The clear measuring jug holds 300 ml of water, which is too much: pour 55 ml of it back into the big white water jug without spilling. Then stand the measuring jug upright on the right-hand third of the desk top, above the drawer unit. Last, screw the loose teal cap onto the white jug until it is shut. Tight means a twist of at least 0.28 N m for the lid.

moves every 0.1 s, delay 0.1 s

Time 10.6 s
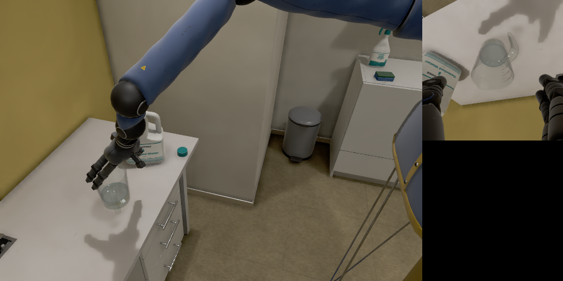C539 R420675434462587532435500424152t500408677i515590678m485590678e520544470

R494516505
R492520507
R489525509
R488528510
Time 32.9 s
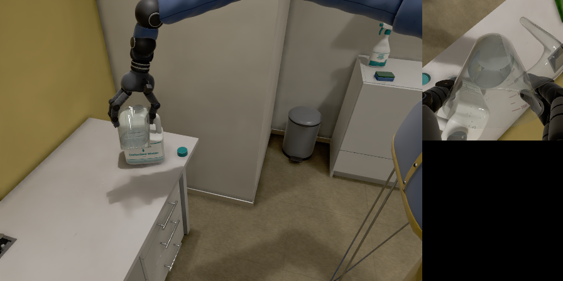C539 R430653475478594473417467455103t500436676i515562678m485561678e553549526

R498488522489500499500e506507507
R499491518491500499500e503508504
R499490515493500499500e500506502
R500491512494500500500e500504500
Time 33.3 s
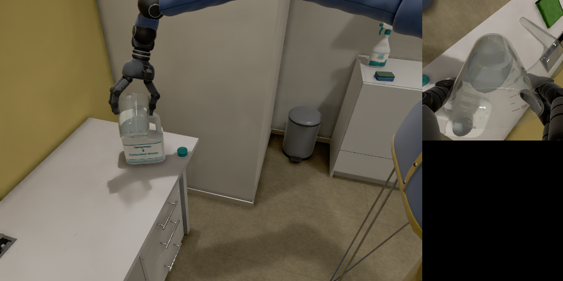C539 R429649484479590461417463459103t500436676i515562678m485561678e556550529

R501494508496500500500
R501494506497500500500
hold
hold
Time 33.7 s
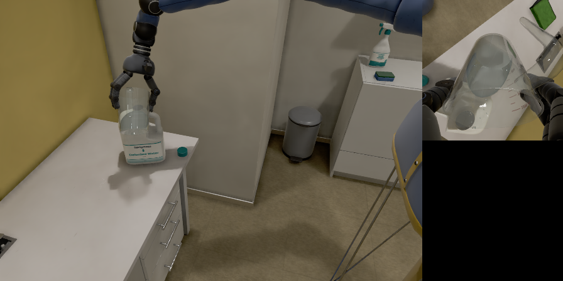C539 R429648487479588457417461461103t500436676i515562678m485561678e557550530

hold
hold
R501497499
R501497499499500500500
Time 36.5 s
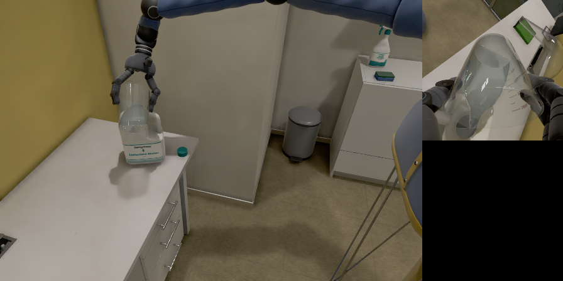C539 R428649490481575437415455472103t500436676i515562678m485561678e556559529

hold
hold
hold
hold
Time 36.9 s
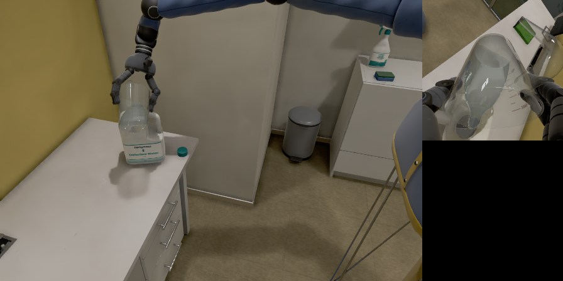C539 R428649490481575437415455472103t500436676i515562678m485561678e556559529

hold
hold
hold
hold
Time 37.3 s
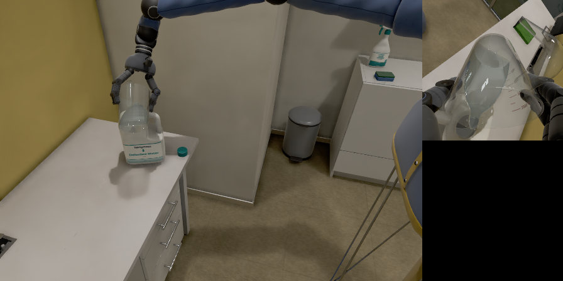C539 R428649490481575437415455472103t500436676i515562678m485561678e556559529

hold
hold
hold
R502498498501500500500
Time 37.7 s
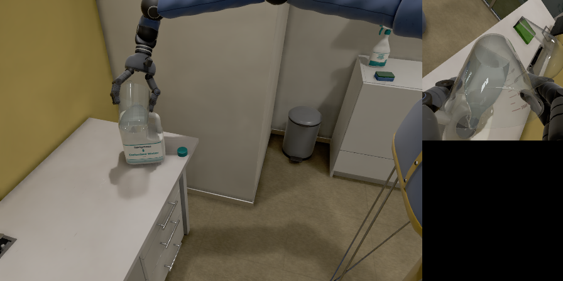C539 R428649490481575437415455472103t500436676i515562678m485561678e556559529

R502499497503500501500
R502499495505500501500
R502499495506500501500
R501500493509500501500
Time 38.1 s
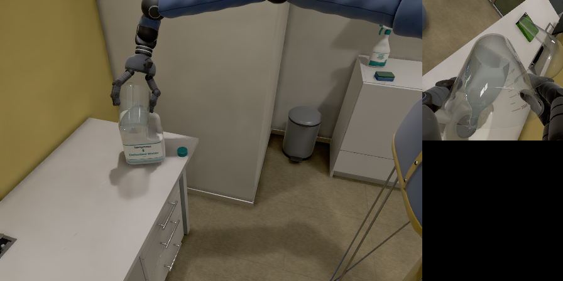C539 R428650489480579442416456469103t500436676i515562678m485561678e557557530

R502501492511500501500
R502501486511500501500
R503501482510500501500
R504502476511500501500e493492494
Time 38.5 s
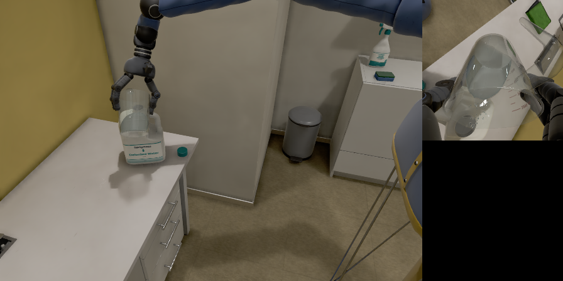C539 R429652484479587455416460462103t500436676i515562678m485561678e557554530

R505503473512501501500e492490491
R505504469514500502500
R505505467516500502500
R504505467516500502500
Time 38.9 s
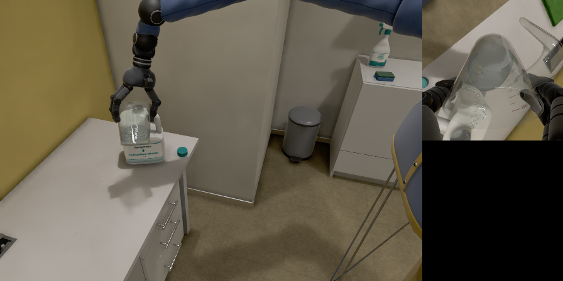C539 R430655473477594474417467455103t500436676i515562678m485561678e553549526

R505510470516500501500
R504517477516500501500
R502522483516500502500
R502528489516500502500e477504472
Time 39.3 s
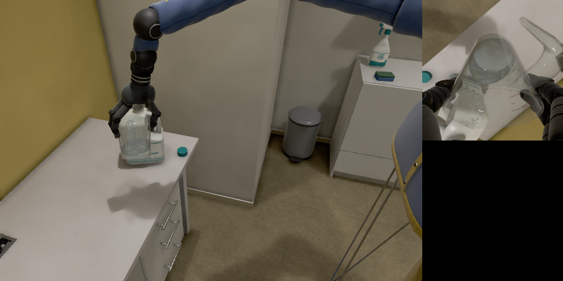C539 R431662464475597496418476449103t500436676i515562678m485561678e545548517

R501531491516500502500e474507468
R500533492516500502500e474512466
R501534492516500502500e474516464
R502535492516500501500e475520463
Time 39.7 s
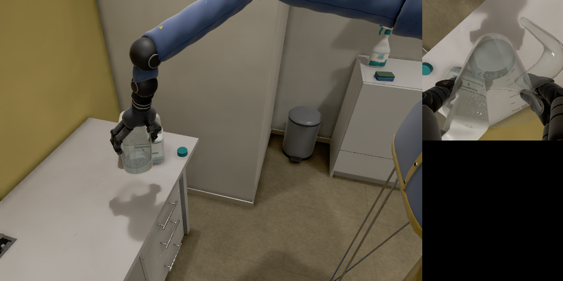C539 R431677462473594518418487444103t500436676i515562678m485561678e535551504

R501531492515500501500e476520462
R501531493512500502500
R502535494510500501500
R500530497507500501500e488524475
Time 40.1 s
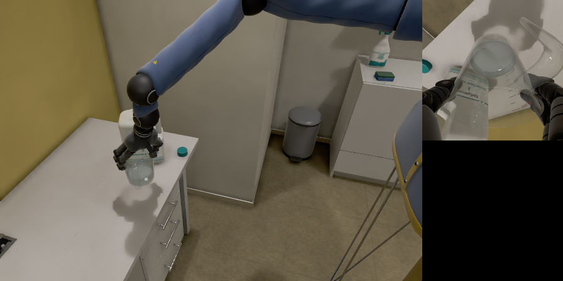C539 R431691460471589535418496443103t500436676i515563678m485561678e528560491

R500526498e492521482
R501520499e496518490
R502515499
R502510498
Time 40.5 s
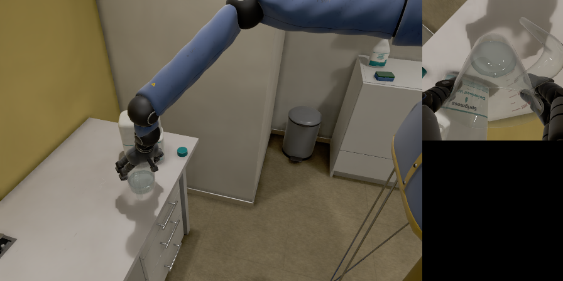C539 R431702460471588537418497443103t500436676i515562678m485561678e526566486

R501506498
R501502498
hold
hold
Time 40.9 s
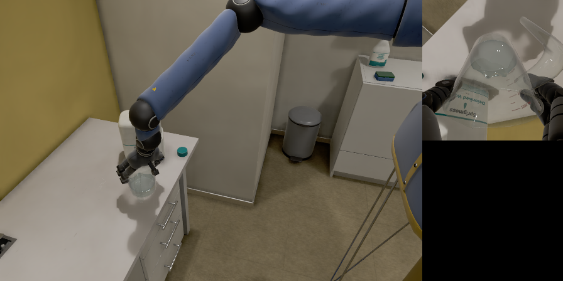C539 R431704460471588537418497443103t500436676i515563678m485561678e525567486

hold
hold
hold
hold
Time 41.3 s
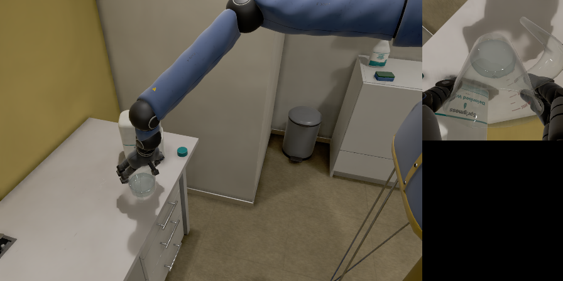C539 R431704460471588537418497443103t500436676i515563678m485561678e525567486

hold
R501499499501500500500t500515501i500487500m500487500
Rt500499500i500500501m500500501
Rt500498500i500501500m500501500
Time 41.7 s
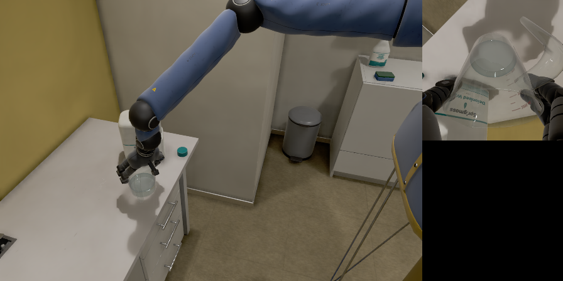C539 R431704460471588538418498443105t500435677i515564678m485562678e525568486

Rt500497500i500502500m500502500
Rt500497500i500503500m500503500
Rt500493500i500507500m500508500
Rt500488500i500516500m500517500
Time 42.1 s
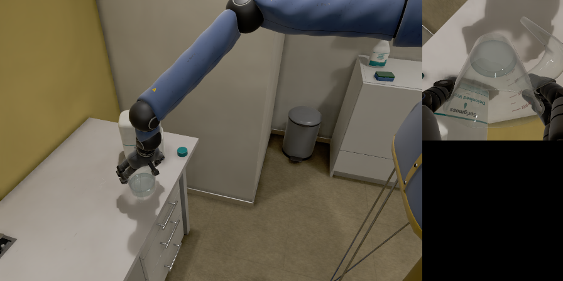C539 R431704460471588538418498443114t500431676i515568678m485567679e525568486

Rt500483500i500516500m500519499
Ri500513499m500514499
hold
Rt500496500i500503500
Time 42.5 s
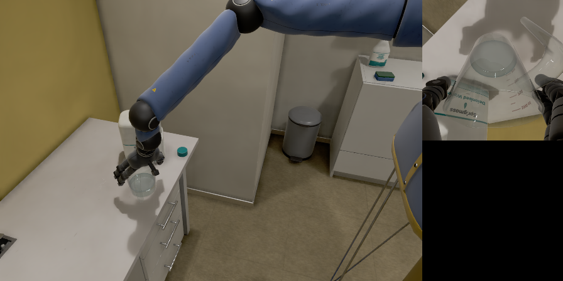C539 R431704460471588538418498443148t500414676i515584678m485585678e525568486

Rt500498500
Rt500499500
hold
hold
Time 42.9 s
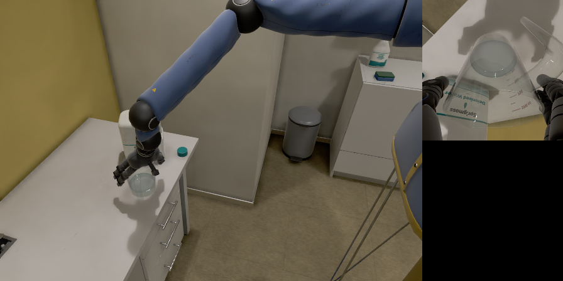C539 R431704460471588538418498443151t500413676i515586678m485586678e525568485

hold
R503492496t500506500i500492500m500494500
R505485493i500490500
R508476489i500496500m500495500
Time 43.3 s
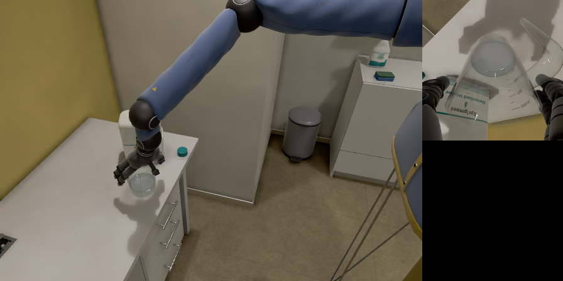C539 R432701459471588538418498443140t500417677i515579678m485581678e525566486

R511469488t500503500i500496500m500495500e500481503
R516460493498497496500i500498500
R521457503495492491500t500502500
R523462522491485485500t500503500e524472543
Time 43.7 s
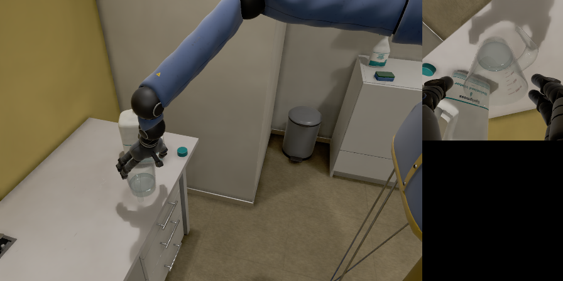C539 R438687456473590534421500438133t500420677i515576678m485576678e529555493

R525471538487480481500t500505501i500496501m500495501e531476550
R524478547485477480500t500502500i500500499m500499500e533482548
R524483548484475481500t500504501i500496501m500496501e530490541
R523495548487474486500t500499499i500502499m500502499e525497533
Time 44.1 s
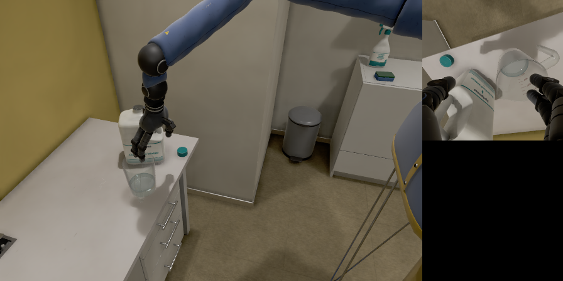C539 R448677473491599510446503416127t500424677i515574678m485574679e542545513

R523510547491473491500
R523523543496474496500
R521529541499475500500t500499500i500501500m500501500
R521532537500477501500
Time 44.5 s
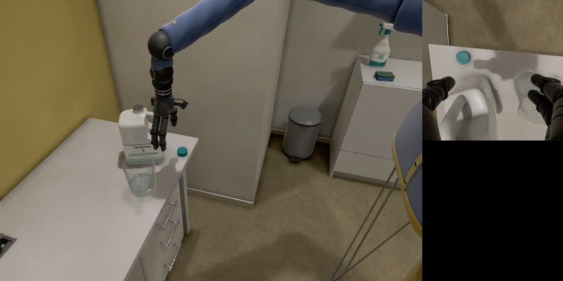C539 R458686491497600500482499402130t500423676i515575678m485575678e551547524

R519530535501478502500
R516526531501481502500e516519517
R514523527501483502500e515520516
R512519522501486502500
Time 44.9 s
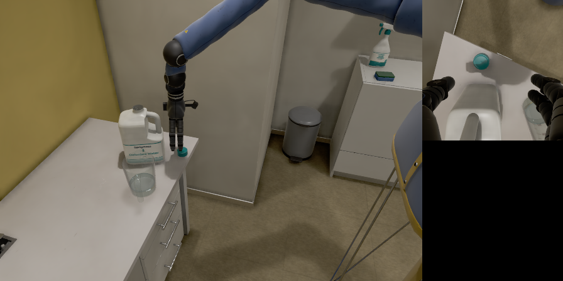C539 R465698505495600499511500401130t500423677i515575678m485575678e559554531

R509514518501489502500
R508511512501492501500
R506507508500494501500e506512506
R503503504e504511504
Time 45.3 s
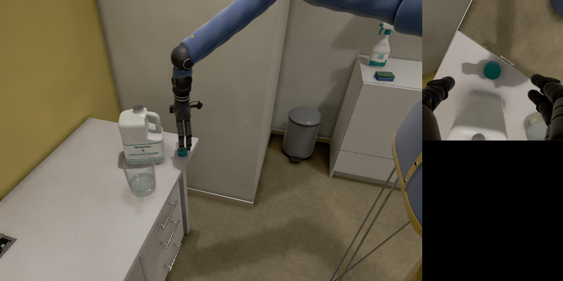C539 R468704511494600499525501403130t500423677i515575678m485575678e562556534

R502500501500499500500e500507501
hold
R501498498
R501499499t500505500i500496500m500496500
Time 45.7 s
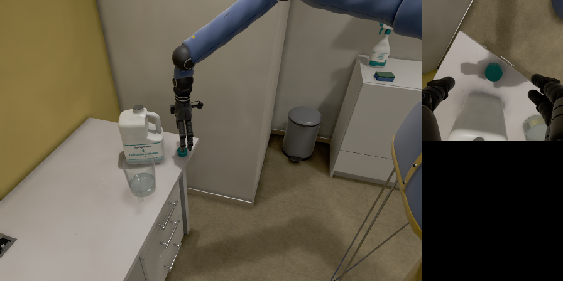C539 R468704512494600499526501403130t500423677i515575678m485575678e563557535

R500505498t500513500i500488500m500488500
R498511498501500499500i500488500m500488500
R497519497501500498500i500488500m500488500
R496523497500500498500t500504500i500488500m500488500
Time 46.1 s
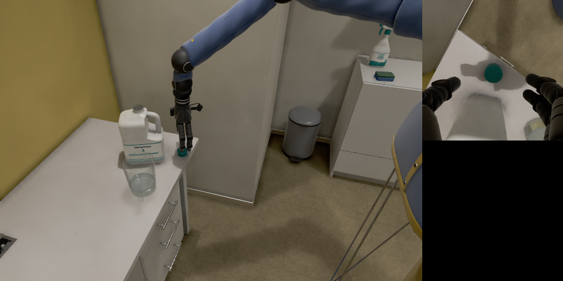C539 R467709512495600500526501403106t500435677i515564678m485563678e560561532

R498525497500500498500t500503500i500489500m500490500
R499523499501500498500t500505500i500495500m500495500
R500519499501500498500t500508500i500497500m500497500
R500515498t500500501i500497500m500497500
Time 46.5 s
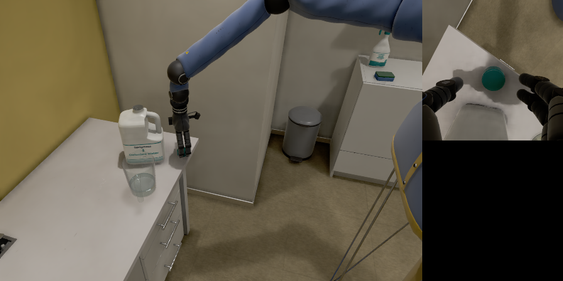C539 R466720511499600500526500403092t500440677i515554678m485555678e555568528

R500511498500500499500t500509500i500489499m500489499e497519494
R501507499t500503500i500499500m500499500e497519496
R501503499e499513497
Rt500501500
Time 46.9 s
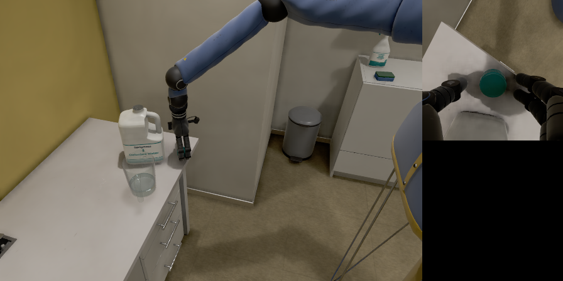C539 R466724511500600499526499403083t500445677i515550678m485551678e555573527

hold
hold
hold
hold
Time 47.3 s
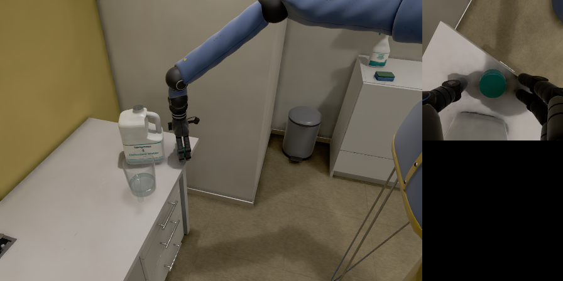C539 R466724511500600499526499403084t500446677i515552678m485553678e555574527

hold
R500497500
hold
hold
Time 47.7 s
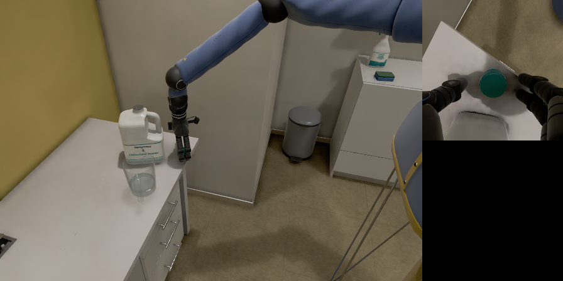C539 R466723511500600499526500403084t500446677i515552678m485553678e555573527

hold
R501499499t500504500i500495500m500495500
hold
Rt500504500i500495500m500495500
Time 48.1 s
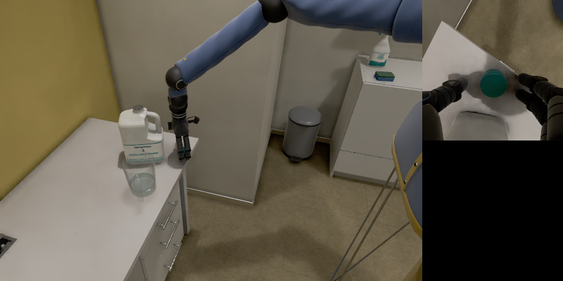C539 R466724511500600499526500403079t500448677i515549678m485550678e555574527

Rt500505500i500495500m500495500
Ri500495500m500495500
Rt500505500i500495500m500495500
Rt500505499i500495500m500495500
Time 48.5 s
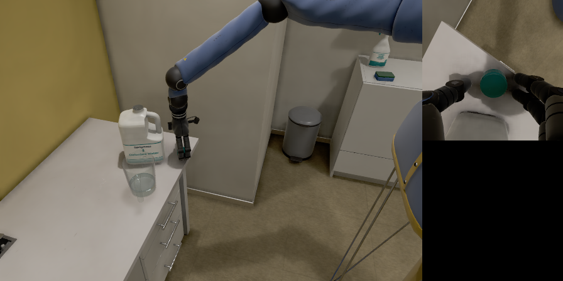C539 R466724511500600499526500403069t500453677i515544678m485544678e555574527

Rt500505499i500495500m500495500
Rt500505500i500495500m500495500
Rt500505500i500495500m500495500
Rt500505500i500495500m500495500
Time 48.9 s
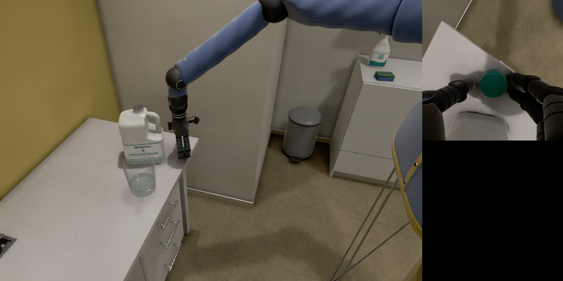C539 R466724511500600499526500403057t500459677i515539678m485539678e555574527

Rt500505500i500495500m500495500
Rt500505500i500495500m500495500
Rt500505500i500495500m500495500
Rt500505500i500495500m500495500
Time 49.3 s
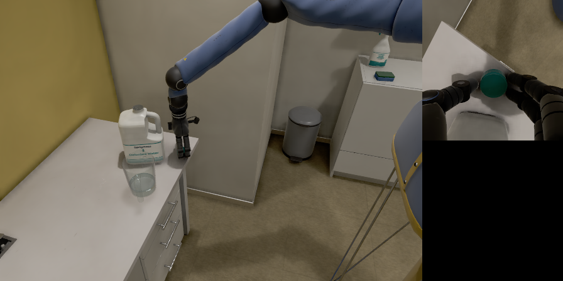C539 R466724511500600499526500403046t500465676i515533678m485533678e555574527

Rt500505500i500495500m500495500
Rt500501500i500495500m500495500
Rt500499500i500500499m500495500
Rt500506499i500496499m500496499
